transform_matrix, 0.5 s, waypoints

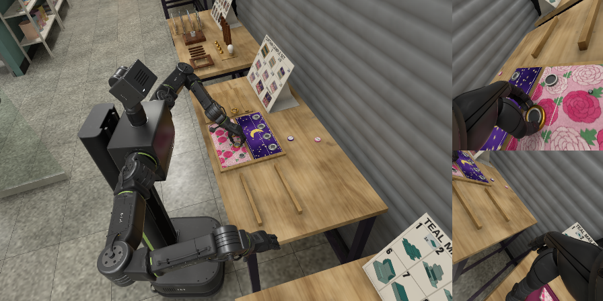R 470 -421 198, 0 0 -100, 82 57 0, 81, tips 13 -10 103, 18 89 104, 3 89 105, -11 90 102, -24 88 86. L 377 249 23, 2 -1 -100, -97 24 -2, 27, tips 12 -20 104, 20 -60 106, 5 -59 105, -8 -34 55, -18 -33 50. Base. Camera 499 -860 1065, -12 71 -70, 99 4 -13
right matrix: -0.566 0.825 0.000 0.470 0.825 0.566 0.001 -0.421 0.001 0.001 -1.000 0.198; gripper: 0.081; thumb: 0.013 -0.010 0.103; index: 0.018 0.089 0.104; middle: 0.003 0.089 0.105; ring: -0.011 0.090 0.102; little: -0.024 0.088 0.086
left matrix: -0.239 -0.971 0.022 0.377 -0.971 0.239 -0.007 0.249 0.001 -0.023 -1.000 0.023; gripper: 0.027; thumb: 0.012 -0.020 0.104; index: 0.020 -0.060 0.106; middle: 0.005 -0.059 0.105; ring: -0.008 -0.034 0.055; little: -0.018 -0.033 0.050
base: 0.000 0.000 0.000

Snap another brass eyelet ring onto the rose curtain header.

right matrix: -0.566 0.825 0.000 0.469 0.825 0.566 0.001 -0.421 0.001 0.000 -1.000 0.198
left matrix: -0.238 -0.971 0.021 0.376 -0.971 0.238 -0.007 0.248 0.002 -0.022 -1.000 0.013; gripper: 0.028; thumb: 0.014 -0.019 0.105; ring: -0.008 -0.034 0.056
